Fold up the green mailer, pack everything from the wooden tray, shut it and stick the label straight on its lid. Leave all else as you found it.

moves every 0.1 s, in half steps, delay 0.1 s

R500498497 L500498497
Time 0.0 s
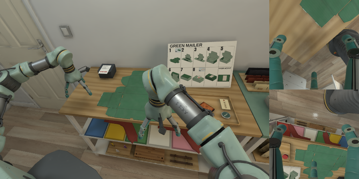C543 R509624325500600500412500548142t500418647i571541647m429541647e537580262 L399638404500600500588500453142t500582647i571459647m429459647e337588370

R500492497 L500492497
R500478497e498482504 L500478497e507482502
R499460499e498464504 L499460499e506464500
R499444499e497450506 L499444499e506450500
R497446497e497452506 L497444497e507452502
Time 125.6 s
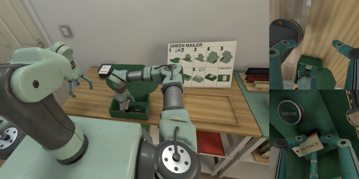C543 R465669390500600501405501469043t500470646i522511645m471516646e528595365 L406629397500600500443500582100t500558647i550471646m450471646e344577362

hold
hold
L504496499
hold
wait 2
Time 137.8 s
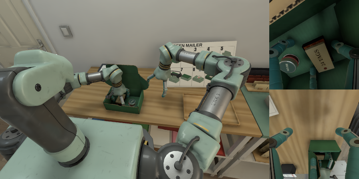C543 R518644401483598505431492428116t500434646i558533647m442530647e571579344 L458673406500600500402500520098t500555646i553470645m454469646e391609384

R422494474493536501500
R421488488490552501500m499505500
R422486498489564502500
R425488509487570504500m498504499
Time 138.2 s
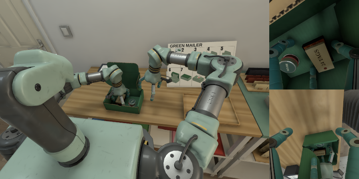C543 R504643396484599505415488449116t500434646i558533647m444533647e567579347 L458673406500600501402500520098t500556646i553470645m454469646e391609384

R424490521487574504500
R430494537489568502500m497503499
R447502554490556501500
R467506552493538501500m496502499
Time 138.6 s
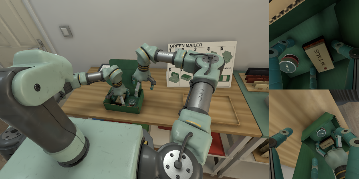C543 R491641401484599504402484493116t500434646i558533647m444535647e557580354 L458673406500600501402500520098t500555646i553470645m454469646e391609384

R484506533m496501499
R495502513500506500500
Rm494500499
Rm493500499
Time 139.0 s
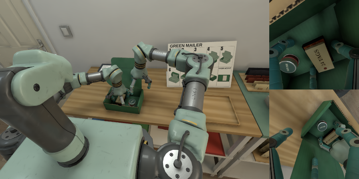C543 R488642406484599504402483506116t500434646i558533647m446535647e550582358 L458673406500600501402500520098t500555647i553470645m454469646e391609384

R503500497500496500500
R522494474504476499500m492500499
R547490451509454498500m492500499
R576490444511438498500m493499499
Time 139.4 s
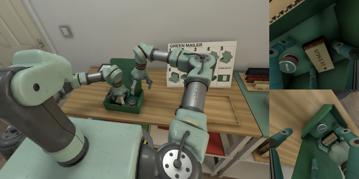C543 R490642403484599504401484497118t500434646i558533647m442535646e552581357 L458673406500600500402500520098t500555646i553470645m454469646e391609384

R586494448511436498500t500504500i496498500m502497500 L494526500
R561498457507450496500m505498500 L497516497
R519502461502468493500t500505501i496498500m510496501 L503498494
R479508457499482493500i496497500m506498500 L502458490
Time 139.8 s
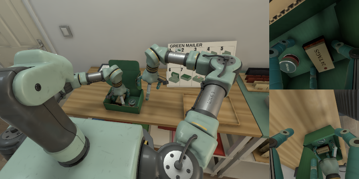C543 R504641394484599505409487461112t500437646i555532647m442532646e567579347 L458673406500600500402500520098t500556647i553471645m454470646e391609384

R457514447498488491500t500505500i492495500m508496500 L499414484i497500501
R447514448499492490500t500507500i496497500m509495500 L492374486501506499500t500501499m499500500
R442510461499492490500t500508500i493496500 L479368489500518497500t500501500i499500500m499500500
R428506487498492489500t500507500m510495500 L442392502502544493500t500501500
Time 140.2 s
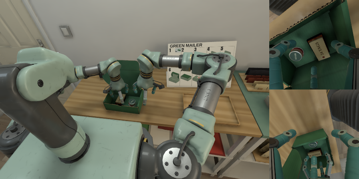C543 R496644386489599503412492454096t500444647i549528647m452527646e564578349 L457657405500600501402500522097t500556647i550471647m452472647e390601385

R415504510496492487500t500506500i492496500 L402426514502564490500t500503500i501499500m497499500
R406504524498492486500t500506500i490495500m505498500 L374458523503572489500
R411508533498492486500t500506500i496498500m504497500 L366474528502570490500t500504500i503498500m496498500
R437520558500490492500i496497500m504497500 L364480532503568492500t500503500i503499500m497498500
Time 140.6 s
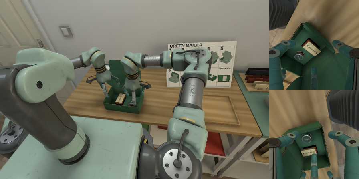C543 R481645388498600501414498449078t500451647i540523647m460524646e548577358 L440644408507600501419505558100t500558647i550471647m450471647e373590381

R466530578500488497500t500505500i497498500 L363482537502568493500t500503500i503499500m497498500
R492524562t500502500m503499500 L355486546502566493500t500503500i503498500m497498500
R502512528t500508498i490494498m509495498 L358490552502562493500
Rt500513497i483490496m517491496 L399492535503542494500t500502500i502499500
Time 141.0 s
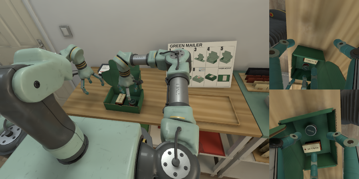C543 R474650400500600500417500444070t500456647i537521647m463521646e533579363 L412642416512599497451508587108t500562647i554469647m446469647e354586371

Rt500501500i501501500m499501500 L454494512
R502496496 L492496500501506501500
hold
L504498499
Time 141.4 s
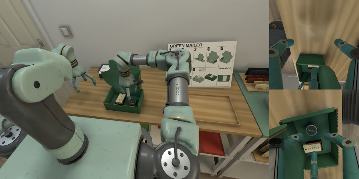C543 R474650400500600500417500444063t500460646i534519646m466520646e533579363 L403641419514599497464508593110t500564647i555469647m445469647e349585367

Rt500499500
hold
hold
R503496494
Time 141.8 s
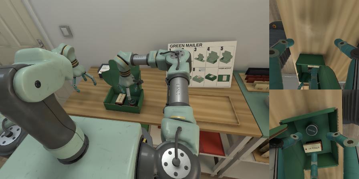C543 R474650400500600500417500444067t500458646i536521646m464521646e533579363 L403641420513599496464508593111t500564647i555469647m445468647e349585367

R505496493
hold
hold
hold
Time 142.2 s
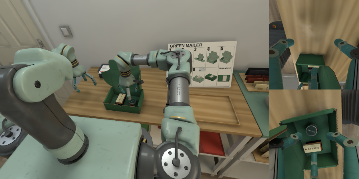C543 R474650399500600500417500444067t500458646i536521646m464521646e534579363 L403641420513599497464508593111t500564647i555469647m445468647e349585367

R504528502500498500500 L505500541501502499500t500501500i501499500m499499500
R505558506500496500500 L509502581502506496500t500502500i502499500m498499500
R507586507 L514502598502508496500
R505590509 L519498589500508497500t500502500i502499500m498499500
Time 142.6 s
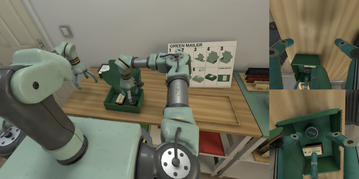C543 R475656400500600500418500443067t500458646i536521646m464521646e534582363 L404642429515599496466509594113t500565647i556468647m444468647e354585371

R504584502 L518496570503506497500
R502570496 L522496553503506497500
R502554493 L544500533
R500542494 L566504513
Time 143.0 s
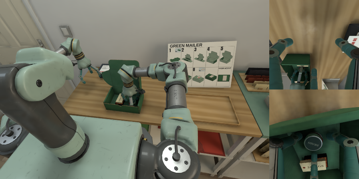C543 R475672401500600500418500442067t500458646i536521646m464521646e532593364 L408642443517598496470509595116t500566647i557467647m443467647e368585379

R503530497m499500501 L555504477
L526502446
Ri500501502 L497502429
Rt500499501m499500502 L491502425
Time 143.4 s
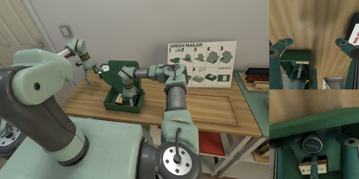C543 R475673401500600501418500443067t500458646i537521645m464521645e532595364 L416643437516599497471508595116t500566647i557467647m443467647e371585380

Ri500501503m498500502 L499504425
L514504430497498500500m500498500
Rm497501502 L535500438497488500500m500496500
Rt500500501m497501502 L549494447494476500500m500495499
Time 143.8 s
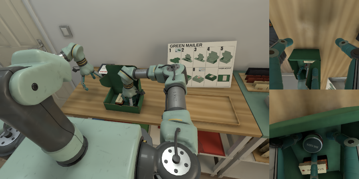C543 R475673401500600500418500443067t500458646i537520646m465521646e532595364 L416643424517599497469508595115t500566647i557467647m442471647e359587374

Ri499502503m497501503 L560488456493462501500m499493499
L565486462490452501500
Rm496501503 L565488470489442502500m497493499
L563492477489436502500
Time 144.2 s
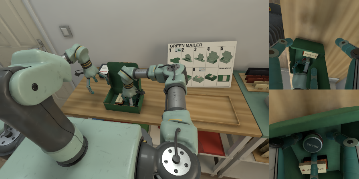C543 R475673401500600500418500443067t500458647i537520646m465520647e532595364 L427642415517598497445512582115t500566647i557467647m445467647e360588375

L567494487489434502500m496496499
Rm495502501 L568494500489436502500
Ri499503502 L564500520489446502500m496499499
Rm494502501 L555504534491458502500
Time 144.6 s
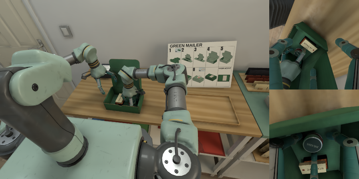C543 R475673401499600500418499443067t500458647i537520647m465520647e532595364 L439641413517599496416516551117t500566647i557467647m444464647e368590379

Rt500499500 L536504530496476501500m496500499
L511500512500494500500m495500499
Rm494502502 L474494483504518499500m493500499
Rm493502502 L442490464509540498500m492500498
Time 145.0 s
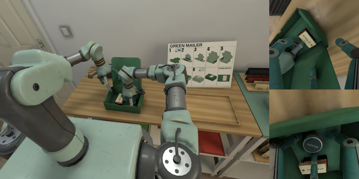C543 R475673401500600500418499442067t500458647i536521647m465521646e532595364 L444641417517599496410517540115t500566647i557467647m445465647e376590382

Ri500503502 L418492467510556496500
L409500486511564498500m496501499
L405502511510562499500m498501500
Rm492503502 L408500527507556499500m500501501
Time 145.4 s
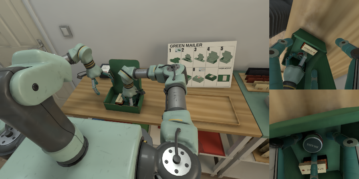C543 R475673401499600500418499442067t500458647i536520646m465520646e532595364 L429641412517598497430514570119t500566647i557467647m438466645e363589376

L438496524504536499500m503501501
Ri500504502 L473498512m504500501
Lm504500501
Rm491503502
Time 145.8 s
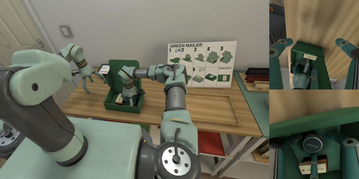C543 R475673401499600500418499442067t500458647i536521646m465520646e532595364 L419641416517598496446513583118t500566647i557467647m441466646e356587372

hold
hold
Rm491504502
Rm490504502 L501500501
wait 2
Rt500498501i500505502
Rm489504502
hold
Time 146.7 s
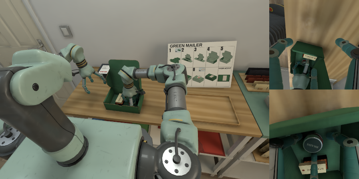C543 R475673401499600500418499442067t500458647i536521647m465521646e532595364 L419641416517598496446513583117t500566647i557467647m442467647e356587372

R502524496 L497472497503508494500t500496500i496502500m504502500
R502512496 L485422489506520483500
R500484494t500498500i501505502 L479382486511530474500t500492500i496502500m504503500
R500444494t500498500m488504501 L484368488513534469500t500496501i494503501m506504501
R500402492t500500499i501501500m493503500 L504376504513538467500t500501500i498501500m502502500
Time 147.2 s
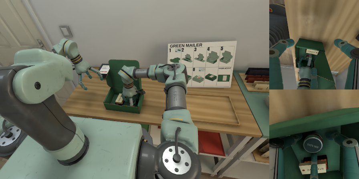C543 R475672401500600500418500442071t500457647i536523648m460522648e532594364 L417629415526597497456514589108t500562647i554469647m446468647e351583369

R502376487t500501500i500497499m505498499 L531386531513538467500t500495500i491505500m508505500
R500390465500498500500i500496499m509497499 L563402556513538467500t500492499i491505499m509505499
R500420435500494500500t500501500i500497499m509497499 L592418576513538467500t500490500i491506500m510505500
R514454427501488507500t500502500i498498499m503499499 L607442575513538467500t500492500i490506500m510506500
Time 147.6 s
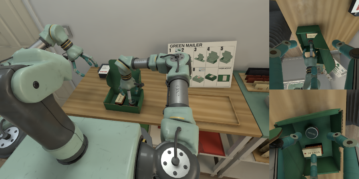C543 R475653399500600501418501442073t500457647i537523648m459523647e535581363 L421607421545589496483513598093t500556647i546473647m453473647e354577370

R536476448506480519500i497498499m502499499 L615468560513536469500t500494500i491505500m509505500
R554486473509476530500t500507499i491495498m507496499 L620490536514534471500t500495500i489506500m510506500
R554490485510474534500t500502500i498499500m502499500 L632502517514534471500t500489500i495503500m505503500
R543500496507478529500t500508498i491494498m510495498 L625516500511526476500t500488500i495503500m505503500
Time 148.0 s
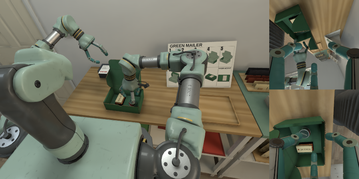C543 R479647389490599504426495433064t500460647i533520646m464521646e549579358 L443600433561579489509506599070t500547647i535480647m464479647e374575380

R525516512505488517500t500499500i502501500m501500500 L595538486506514486500t500488500i495503500m505503500
R509530522 L568552476t500494500
R498534515i505503501 L555556471t500494500i495503500m505503500
R497536506 L545544475t500496499i495503499m505503499
